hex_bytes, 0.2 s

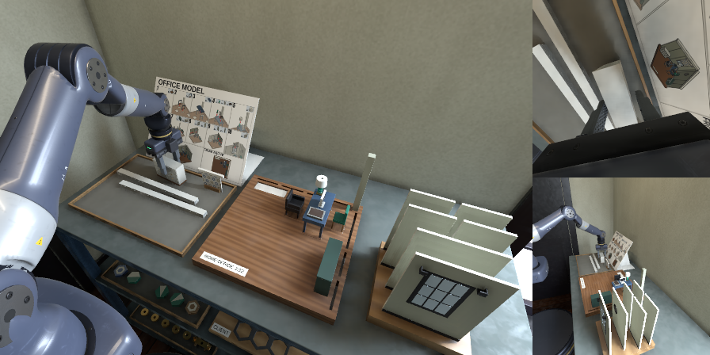R -318 596 755, 0 100 0, 52 0 86, 52. Base. Camera 660, 1 65 76, 100 -1 0

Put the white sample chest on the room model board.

7FD7F58008057F88009A6800800800
